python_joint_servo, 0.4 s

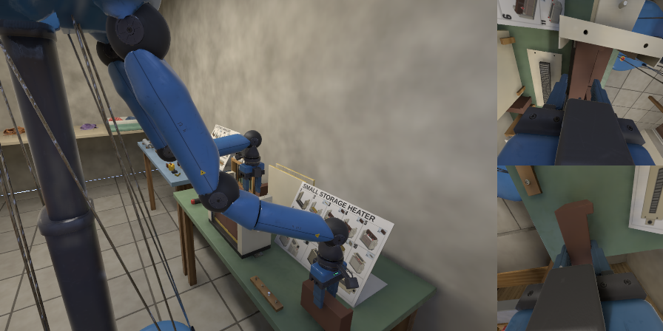R joints 26 17 57 0 -74 -116, 473 -410 100, -1 0 -100, 100 0 -1, 40. L joints -19 17 84 0 -101 -70, 515 62 247, 0 0 -100, -100 0 0, 47. Torso joints 843. Base. Camera -23 -804 708, 49 81 -32, 86 -51 0
right.servo_j([0.459, 0.299, 0.990, 0.000, -1.293, -2.029])
right.gripper.move(0.040)
left.servo_j([-0.338, 0.290, 1.472, -0.002, -1.757, -1.230])
left.gripper.move(0.047)
torso.move(0.843)
base.move(0.000, 0.000, 0.000)

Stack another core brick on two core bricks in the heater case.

right.servo_j([0.458, 0.269, 1.114, 0.000, -1.384, -2.027])
right.gripper.move(0.001)
left.servo_j([-0.337, 0.287, 1.473, -0.002, -1.755, -1.231])
